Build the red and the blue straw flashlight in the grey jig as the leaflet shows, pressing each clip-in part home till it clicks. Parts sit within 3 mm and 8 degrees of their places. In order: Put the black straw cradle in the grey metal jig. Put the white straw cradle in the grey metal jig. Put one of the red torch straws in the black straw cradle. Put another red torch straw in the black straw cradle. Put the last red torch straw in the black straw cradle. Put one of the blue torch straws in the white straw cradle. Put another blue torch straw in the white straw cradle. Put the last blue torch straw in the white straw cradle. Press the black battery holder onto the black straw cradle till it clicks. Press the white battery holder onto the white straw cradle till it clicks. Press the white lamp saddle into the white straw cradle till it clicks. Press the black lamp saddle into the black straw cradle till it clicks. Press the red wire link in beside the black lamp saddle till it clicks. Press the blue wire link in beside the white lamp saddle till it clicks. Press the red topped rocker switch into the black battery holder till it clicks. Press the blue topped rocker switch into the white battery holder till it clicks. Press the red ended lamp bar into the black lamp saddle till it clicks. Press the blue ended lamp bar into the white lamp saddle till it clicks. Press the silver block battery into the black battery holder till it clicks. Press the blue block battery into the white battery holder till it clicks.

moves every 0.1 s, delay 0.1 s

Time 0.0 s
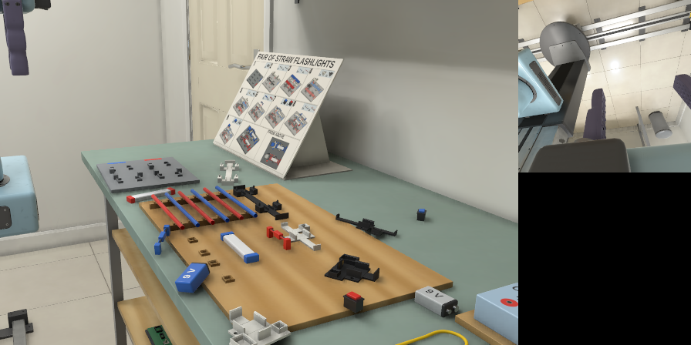C516 R429512408500600500544500410072e381430467

hold
R502505502500501500500
R504512505500502500500
R509524510500505500500
R514535515500509500500
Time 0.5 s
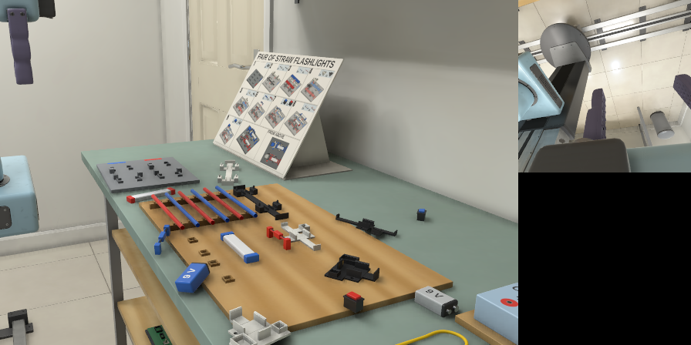C516 R431517411500600500540500408072e383431467

R519544520500512500500
R524548525500516500500
R529544531500518500500
R534537537500520500460
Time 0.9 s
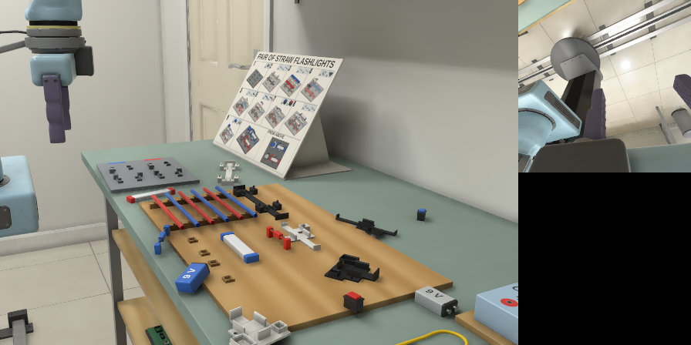C516 R441537421499600500519500402072e395434465

R537524542500522500460
R540511546500523500460
R541502548499523500468
R543498549500525499500
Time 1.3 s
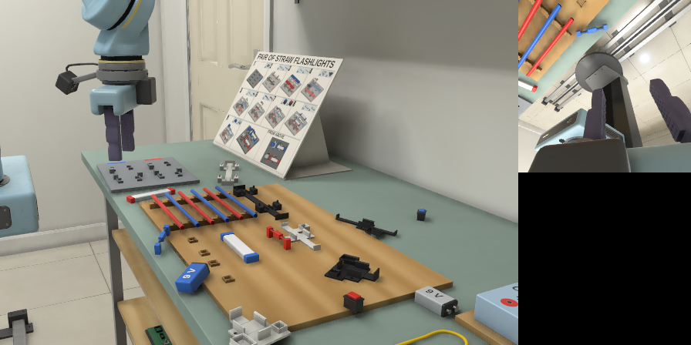C516 R458543441499600500486500401034e406438473

R542498548500525499500
R542498545500525500500
R543498546500525500500
R544498546500524500500
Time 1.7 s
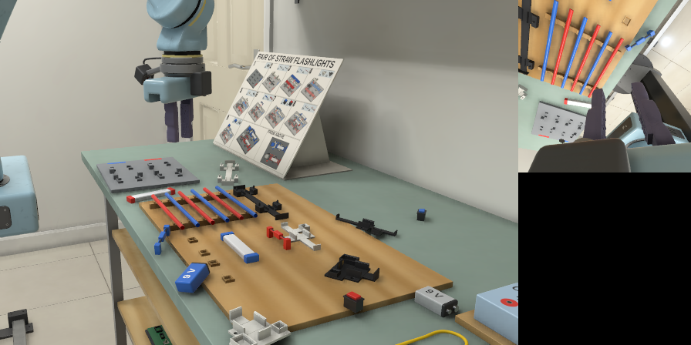C516 R476542461500600499450499413029e415442486

R543502545501523500500
R541511544501522500500
R538524541500521500500
R533538536500519499500
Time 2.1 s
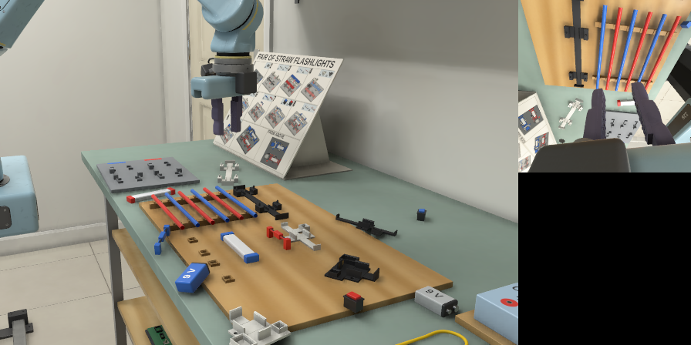C516 R493547480499600500425499434029e427452498

R524545527500517499500
R514545516500513500500
R507540508500510500500
R503536504500507499500
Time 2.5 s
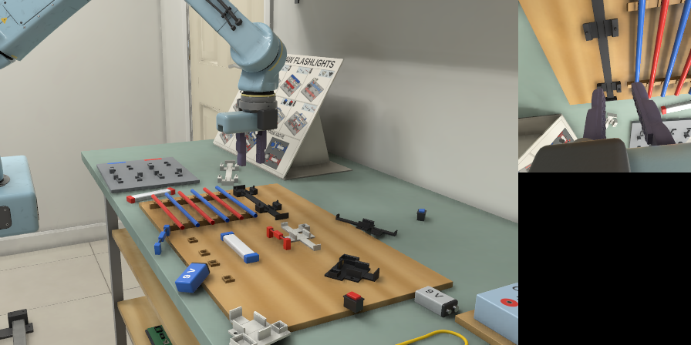C516 R501566488499600500413499452029e438465505

R501527502500505499500
R500518500
R500510500
hold
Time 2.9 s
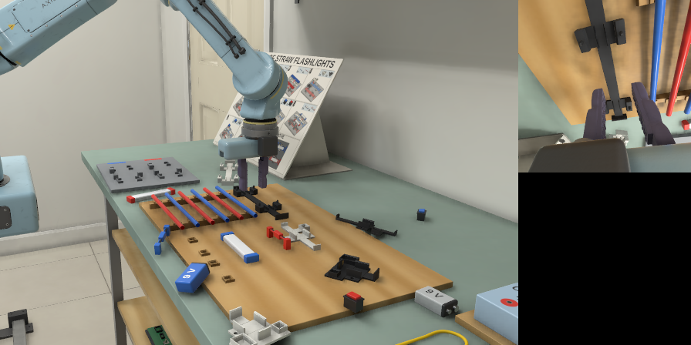C516 R501574489500600500410500456029e441470506

R500500500
hold
R500500500500500500493
R500503500
R501507499
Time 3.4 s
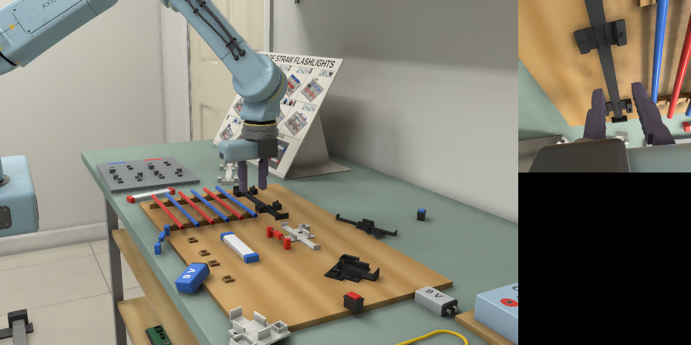C516 R501575489500600500410500456023e442470506

R502510499501501500500
R502510499
R500509499500500500500
R499507499
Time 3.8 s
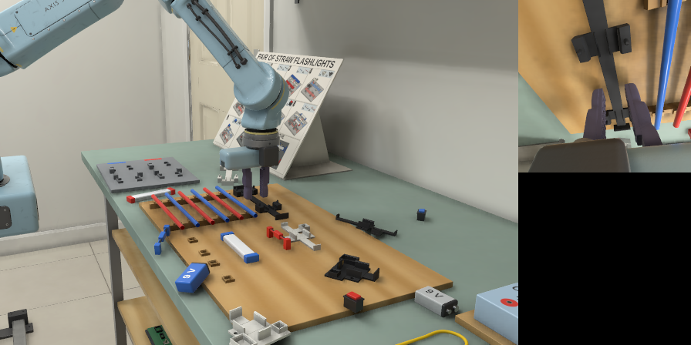C516 R502579489500600501410500456022e444473505

R499505500
R499503500
R499501500
hold
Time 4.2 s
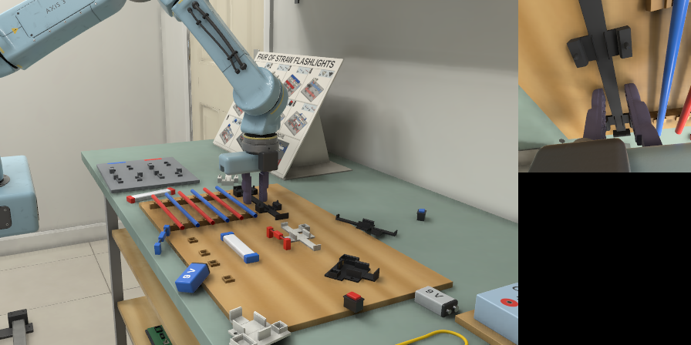C516 R501580489500600500410500456022e444474505

R500500500500500500478
hold
hold
hold
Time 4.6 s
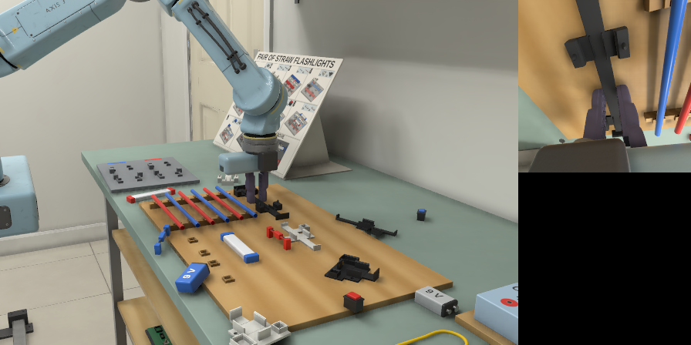C516 R501580489500600500410500456013e444474505

hold
hold
R500493500
R499487500500499500500
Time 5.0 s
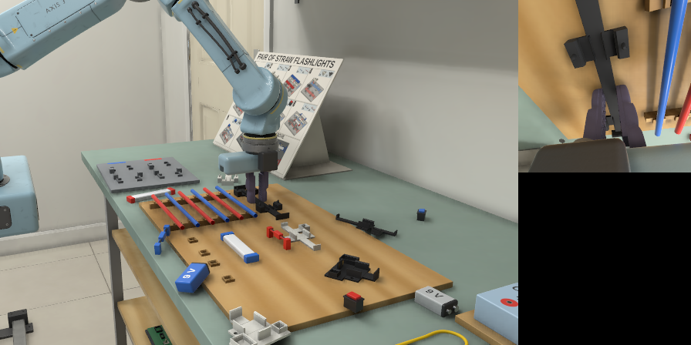C516 R501580489500600500410500456013e444474505

R497484502500495500500
R494486506500490500500
R487487513500483500500
R480489519500476500500
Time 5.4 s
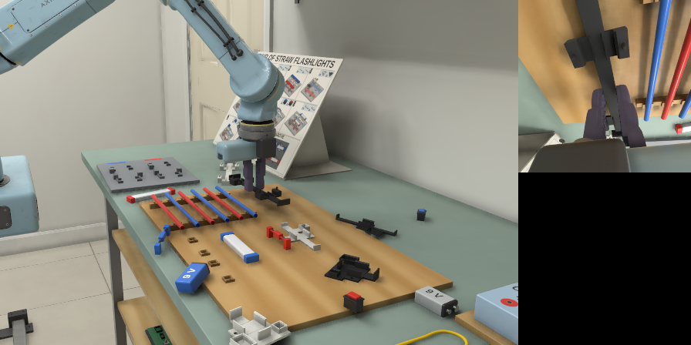C516 R499574490500600501415500447013e441469505

R477492522500470500500
R476495523500465500500
R475497523500462500500
R475499524500459501500
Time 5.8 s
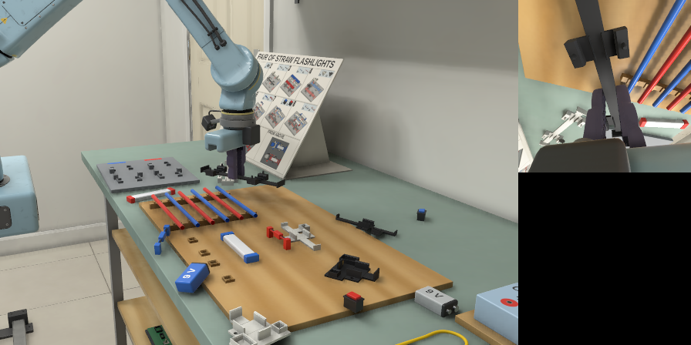C516 R488571501500600501456500410013e433459505

R475500524500457501500
R474500524500456500500
R473500523500454500500
R473500523500452500500
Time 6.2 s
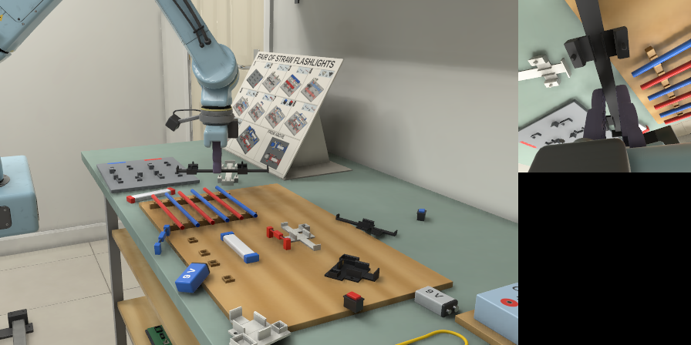C516 R476570511499600500522500403013e428454504

R474500523500453500500
R475500523500453500500
R474500524500453500500
R474500525501455500500
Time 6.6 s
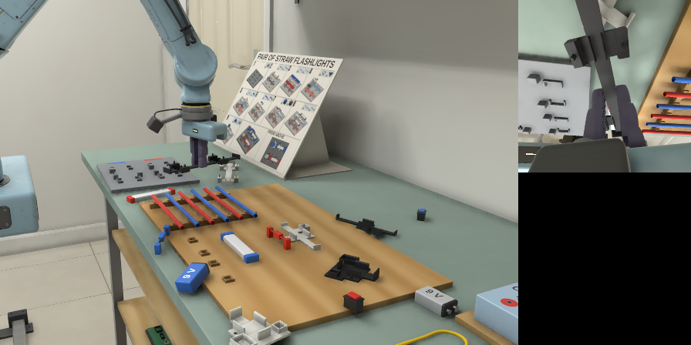C516 R465571521500600499581500441013e425451503

R475500525501457500500
R475500524500458500500
R476501524500462500500
R476501523500466500500
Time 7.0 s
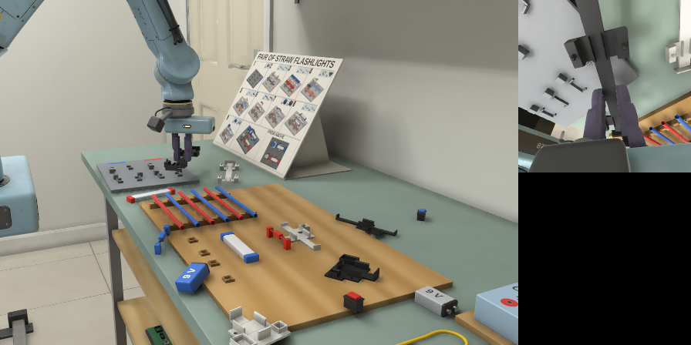C516 R454571532500600500600500500013e422450505

R478501520500472500500
R481500518501478500500
R485501515501484500500
R488503512500489500500
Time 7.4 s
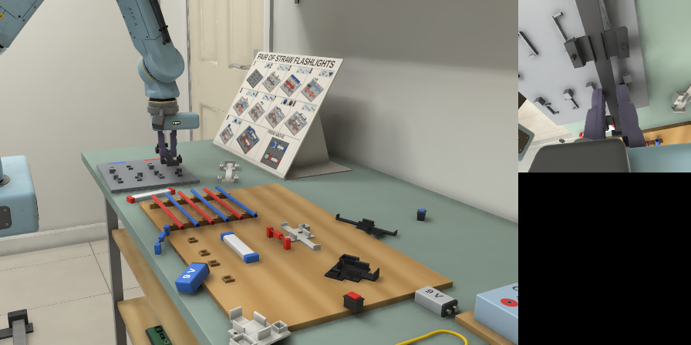C516 R446571539500600500595500532013e420449508

R493505508500493500500
R497506504500496500500
R500504501
hold
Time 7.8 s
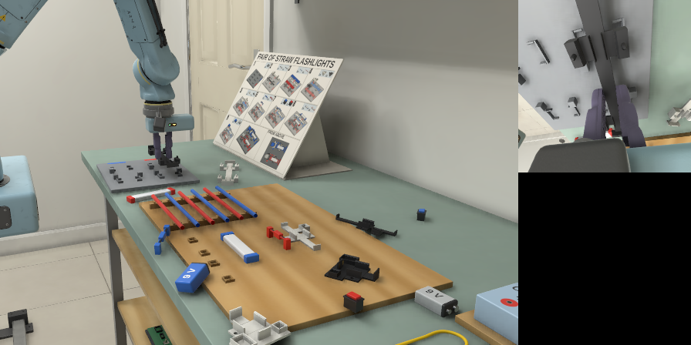C516 R444573542500600500591500541013e421450511

hold
R500504499
R500507499
R500508499
R501507499
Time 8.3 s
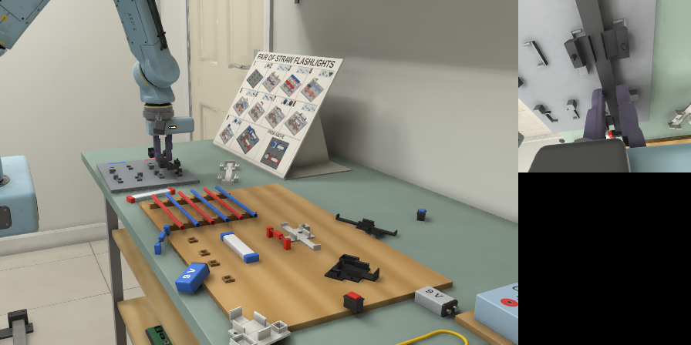C516 R444575542500600500591500541013e422452512

R501507499500501500500
R500507500
R499506500
R500505500
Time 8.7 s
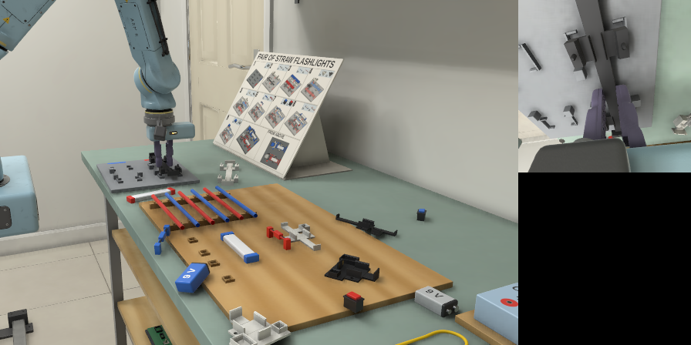C516 R444578542500600500592500540013e423453513

R500505500
R500504500
hold
hold
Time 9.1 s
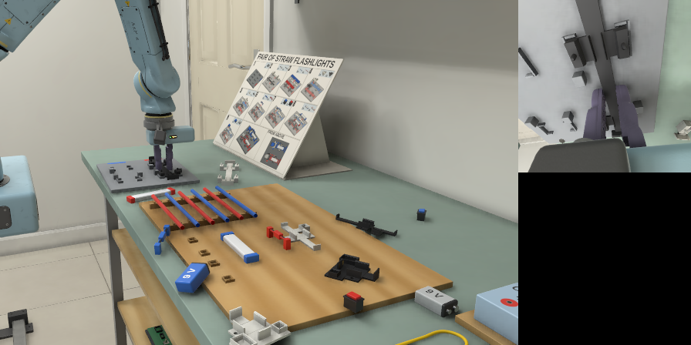C516 R444580542500600500591500540013e424454515

R500500500500500500514
R500500500500500500506
hold
hold
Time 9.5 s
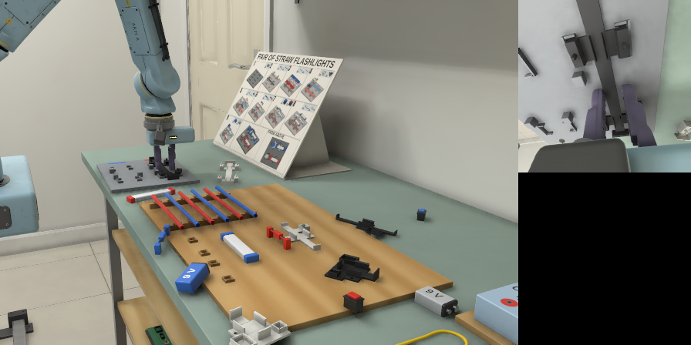C516 R444580542500600500591500541019e424454515

hold
R499499499
R499496499
R499490500
R500485500
R501485500500505500500
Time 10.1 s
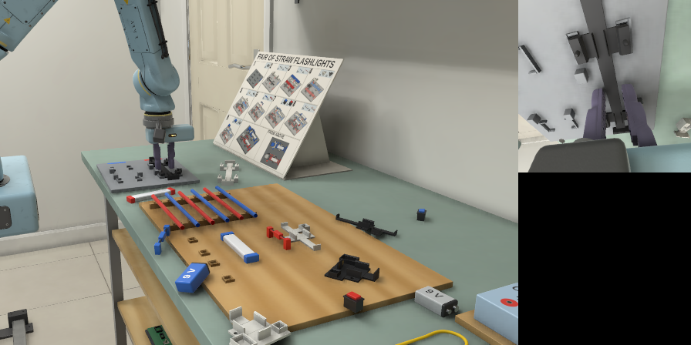C516 R444577541500600500591500540019e422452512

R503489500500510501500
R507491501500518501500
R512492500499525500500
R515493500499530500500
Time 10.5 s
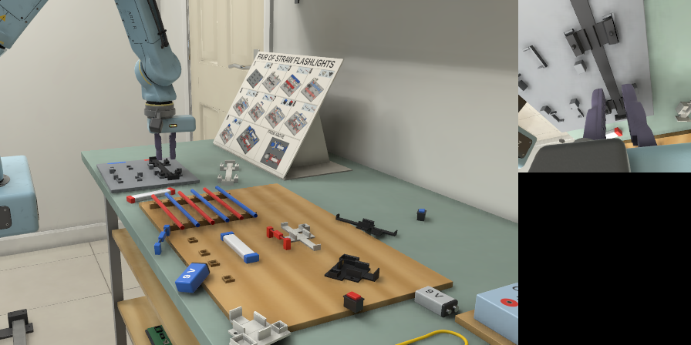C516 R445573541500600500597500526019e421450511

R517494500500535500500
R518496500500539500500
R518497501500541500500
R518498501500544500500
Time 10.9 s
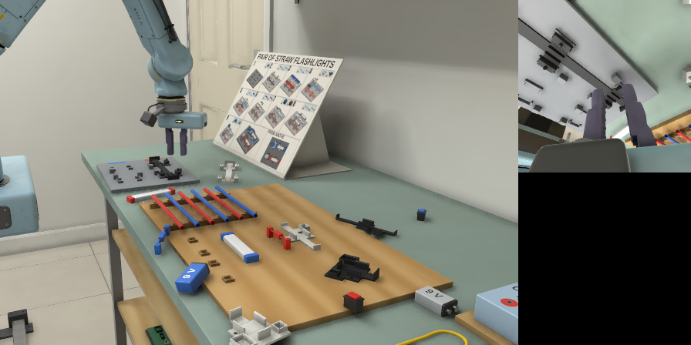C516 R452570542500600500597500476019e420450513

R518498501500545499510
R518499501500547500500
R517500501500548500500
R517501500499549500500
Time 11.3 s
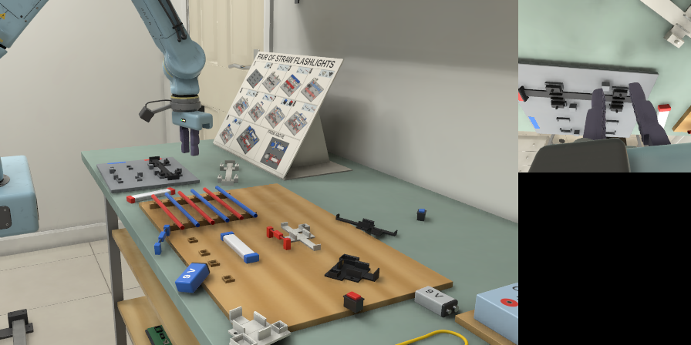C516 R460569542500600500559500419029e419452518

R517501500499549500500
R519501499500549500500
R519501499500548500500
R518501500500547500500
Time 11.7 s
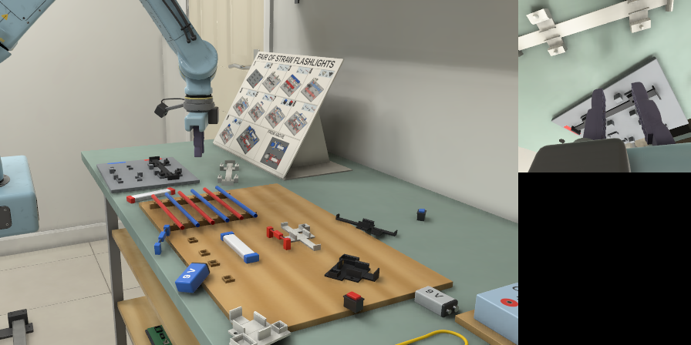C516 R469570542499600500480500402029e419456527

R518501501500545500500
R518502500500543500500
R519503500500542500500
R518504500500539500500
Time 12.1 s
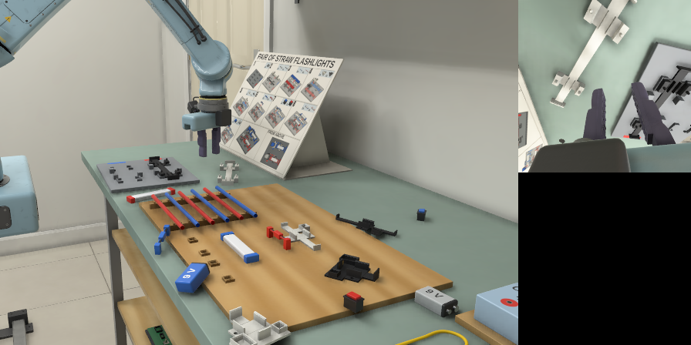C516 R477570542499600500423500436029e420462534

R517504500500536499500
R514506499500529499500
R511507499500523500500
R509508500500517500500
